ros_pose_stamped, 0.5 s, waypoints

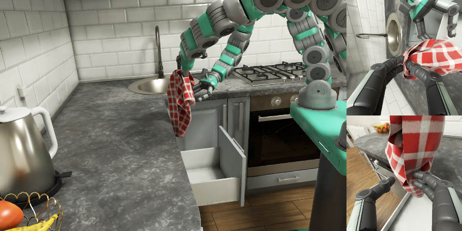R 631 -124 942, 59 70 -41, 76 -65 0, 38, tips 0 -28 145, 12 27 146, -12 28 146. L 680 -91 1088, 23 -82 -53, -15 51 -85, 0, tips 0 11 146, 12 -6 148, -12 -7 148. Camera 598 1085 1324, 11 -93 -36, -99 -9 -6
right_pose: {position: {x: 0.6314, y: -0.1242, z: 0.9423}, orientation: {x: -0.762, y: -0.352, z: -0.494, w: 0.228}}
right_gripper: {position: 0.0381}
right_thumb: {thumb_x: 0.0000, thumb_y: -0.0280, thumb_z: 0.1454}
right_index: {index_x: 0.0115, index_y: 0.0269, index_z: 0.1462}
right_middle: {middle_x: -0.0115, middle_y: 0.0275, middle_z: 0.1465}
left_pose: {position: {x: 0.6802, y: -0.0908, z: 1.0877}, orientation: {x: -0.124, y: 0.866, z: -0.480, w: 0.066}}
left_gripper: {position: 0.0003}
left_thumb: {thumb_x: 0.0000, thumb_y: 0.0111, thumb_z: 0.1464}
left_index: {index_x: 0.0115, index_y: -0.0058, index_z: 0.1482}
left_middle: {middle_x: -0.0115, middle_y: -0.0068, middle_z: 0.1477}

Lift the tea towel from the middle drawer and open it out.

right_pose: {position: {x: 0.6378, y: -0.1174, z: 0.9439}, orientation: {x: -0.762, y: -0.351, z: -0.494, w: 0.228}}
right_gripper: {position: 0.0383}
right_thumb: {thumb_x: 0.0000, thumb_y: -0.0283, thumb_z: 0.1454}
right_index: {index_x: 0.0115, index_y: 0.0273, index_z: 0.1463}
right_middle: {middle_x: -0.0115, middle_y: 0.0278, middle_z: 0.1465}
left_pose: {position: {x: 0.6802, y: -0.0907, z: 1.0879}, orientation: {x: -0.123, y: 0.866, z: -0.480, w: 0.066}}
left_gripper: {position: 0.0000}
left_thumb: {thumb_x: 0.0000, thumb_y: -0.0036, thumb_z: 0.1400}
left_index: {index_x: 0.0115, index_y: 0.0066, index_z: 0.1424}
left_middle: {middle_x: -0.0115, middle_y: 0.0041, middle_z: 0.1429}
